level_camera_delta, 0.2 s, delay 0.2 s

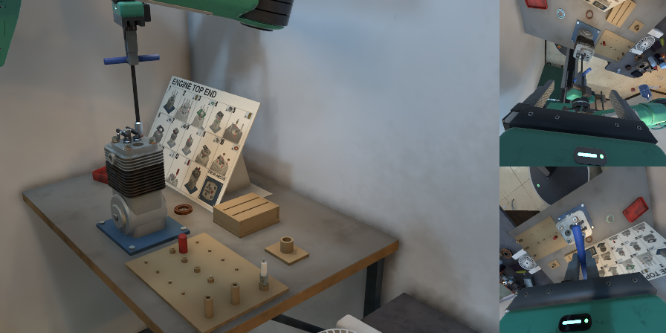R -259 216 1169, 0 100 -1, -38 0 93, 13. L -169 51 1316, -28 83 -48, 79 -9 -61, 110. Base. Camera 610, 0 38 93, 100 1 0

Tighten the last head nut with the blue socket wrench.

R501501501501560499515 L500500500 B500500500
